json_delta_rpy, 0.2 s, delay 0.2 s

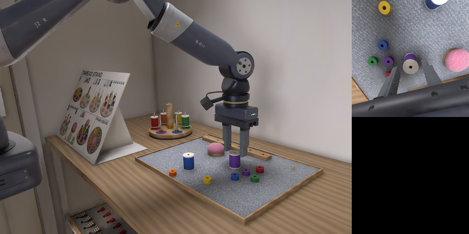R 582 -295 60, 0 0 -100, 20 98 0, 46. Base. Camera -20 -650 333, 70 67 -25, 68 -73 -5

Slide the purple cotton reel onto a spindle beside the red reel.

{"arm": {"position": {"x": -0.4, "y": -0.2, "z": -1.5}}}
